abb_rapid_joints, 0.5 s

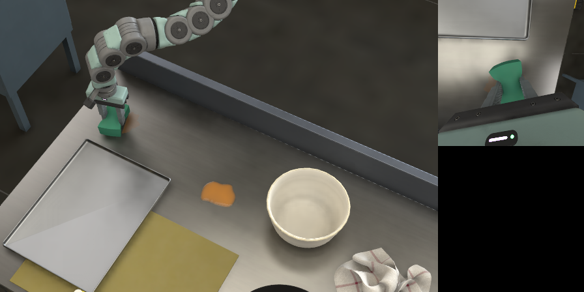R joints 63 9 -26 16 -46 -33 -57, 561 -261 20, -1 0 -100, 26 -97 0, 42. Torso joints 505. Base. Camera 1470 646 1729, -48 -28 -83, -49 87 -1
MoveAbsJ [62.6,8.7,-25.9,16.0,-45.8,-33.1,-57.2], vmax, fine, tool0;
g_MoveTo 42.2;
Set_torso [505.1];
Set_base [0.0,0.0,0.0];

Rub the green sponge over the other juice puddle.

MoveAbsJ [62.9,10.4,-25.9,16.8,-44.3,-35.3,-59.3], vmax, fine, tool0;
g_MoveTo 40.2;
Set_base [0.0,-0.1,0.0];
